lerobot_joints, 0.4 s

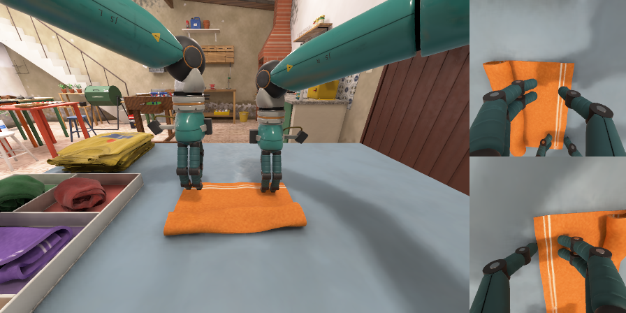R joints 91 26 -91 52 -79 76 43, 561 -81 19, -8 -1 -100, -100 1 8, 31, tips 0 -24 146, 12 23 146, -12 24 146. L joints 98 35 -99 71 -73 70 51, 528 88 50, -6 0 -100, 100 -1 -6, 32, tips 0 25 146, 12 -24 146, -12 -24 147. Torso joints 481. Base. Head 0 24. Camera 200 0 250, 91 0 -41, 0 -100 0
{"right_j1.pos": 91.3, "right_j2.pos": 25.8, "right_j3.pos": -90.7, "right_j4.pos": 51.6, "right_j5.pos": -79.1, "right_j6.pos": 76.1, "right_j7.pos": 43.0, "right_grip.pos": 24, "right_thumb_x.pos": 0.0, "right_thumb_y.pos": -24.5, "right_thumb_z.pos": 145.6, "right_index_x.pos": 11.5, "right_index_y.pos": 23.4, "right_index_z.pos": 146.3, "right_middle_x.pos": -11.5, "right_middle_y.pos": 23.6, "right_middle_z.pos": 146.3, "left_j1.pos": 98.5, "left_j2.pos": 35.0, "left_j3.pos": -99.0, "left_j4.pos": 70.6, "left_j5.pos": -73.4, "left_j6.pos": 69.8, "left_j7.pos": 50.7, "left_grip.pos": 26, "left_thumb_x.pos": 0.0, "left_thumb_y.pos": 25.4, "left_thumb_z.pos": 145.7, "left_index_x.pos": 11.5, "left_index_y.pos": -24.2, "left_index_z.pos": 146.2, "left_middle_x.pos": -11.5, "left_middle_y.pos": -24.2, "left_middle_z.pos": 146.7, "t1.pos": 481.1, "forward.pos": 0.0, "left.pos": 0.0, "turn_left.pos": 0.0, "pan.pos": 0.0, "tilt.pos": 24.2}

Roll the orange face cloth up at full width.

{"right_j1.pos": 91.2, "right_j2.pos": 25.6, "right_j3.pos": -90.7, "right_j4.pos": 51.2, "right_j5.pos": -79.0, "right_j6.pos": 76.2, "right_j7.pos": 42.7, "right_grip.pos": 26, "right_thumb_x.pos": 0.0, "right_thumb_y.pos": -25.8, "right_thumb_z.pos": 145.9, "right_index_x.pos": 11.5, "right_index_y.pos": 22.7, "right_index_z.pos": 146.2, "right_middle_x.pos": -11.5, "right_middle_y.pos": 23.0, "right_middle_z.pos": 146.3, "left_j1.pos": 95.9, "left_j2.pos": 28.9, "left_j3.pos": -98.1, "left_j4.pos": 56.5, "left_j5.pos": -71.8, "left_j6.pos": 72.5, "left_j7.pos": 42.6, "left_grip.pos": 26, "left_thumb_x.pos": 0.0, "left_thumb_y.pos": 25.0, "left_thumb_z.pos": 145.9, "left_index_x.pos": 11.5, "left_index_y.pos": -23.9, "left_index_z.pos": 146.3, "left_middle_x.pos": -11.5, "left_middle_y.pos": -24.2, "left_middle_z.pos": 147.0, "t1.pos": 480.9, "forward.pos": 0.0, "left.pos": -0.1, "turn_left.pos": 0.0, "pan.pos": 0.0, "tilt.pos": 24.1}
